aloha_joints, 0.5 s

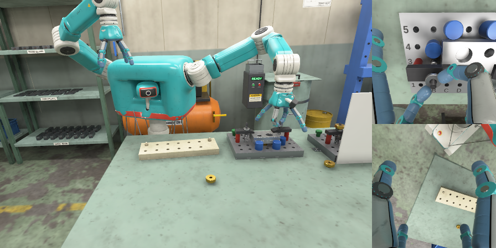R joints 121 20 -53 73 113 -115 -1, 352 40 320, 0 0 -100, 0 100 0, 126, tips 0 -73 123, 72 0 123, 0 72 123, -72 0 123. L joints 65 130 -81 105 -66 73 -36, 246 639 85, 0 1 -100, 91 -40 0, 17, tips 0 16 111, 86 0 116, 0 -14 110, -86 0 116. Torso joints 358. Base. Camera 1062 601 395, -87 -35 -36, -36 93 -4
[1.127, 2.265, -1.408, 1.829, -1.156, 1.277, -0.632, 0.14, 0.000, 0.016, 0.111, 0.086, 0.000, 0.116, 0.000, -0.014, 0.110, -0.086, 0.000, 0.116, 2.112, 0.356, -0.921, 1.273, 1.964, -2.003, -0.016, 1.00, 0.000, -0.073, 0.123, 0.072, 0.000, 0.123, 0.000, 0.072, 0.123, -0.072, 0.000, 0.123, 0.358, 0.000, 0.000, 0.000]

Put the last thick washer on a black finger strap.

[1.118, 2.259, -1.425, 1.837, -1.161, 1.248, -0.630, 0.02, 0.000, 0.013, 0.109, 0.086, 0.000, 0.116, 0.000, -0.012, 0.109, -0.086, 0.000, 0.116, 2.112, 0.356, -0.921, 1.274, 1.964, -2.003, -0.016, 1.00, 0.000, -0.073, 0.123, 0.072, 0.000, 0.123, 0.000, 0.072, 0.123, -0.072, 0.000, 0.123, 0.358, 0.000, 0.000, 0.000]
